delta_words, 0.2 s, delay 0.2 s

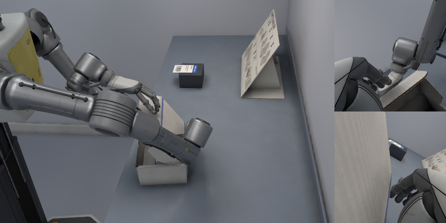R 10 920 1136, -13 97 23, 15 -21 97, 88, tips 10 -1 134, 25 104 135, 7 103 135, -11 104 131. L -157 752 1116, 29 94 -16, -93 31 18, 104, tips 9 10 133, 24 -108 136, 7 -113 136, -12 -113 132. Base. Camera 988, -5 56 83, 100 8 0

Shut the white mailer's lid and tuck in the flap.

R right 0 open 1t500499500m500500500r500500500 L right 25 up 12 near 5 tipaway 1 cw 5 tipleft 20t500500500i500497499m500500500r500500500 B500500500
